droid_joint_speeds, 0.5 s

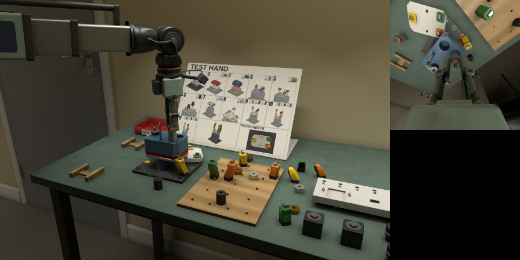R joints 37 85 70 101 0 -85 7, 555 -376 156, 0 -1 -100, -69 -73 1, 23. Torso joints 706. Base. Camera -176 -850 456, 82 45 -35, 47 -88 -2

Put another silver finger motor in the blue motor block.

[0.00, -0.03, 0.001, 0.001, 0.00, 0.03, 0.00, 1.00, 0.000, 0.000, 0.000, 0.000]
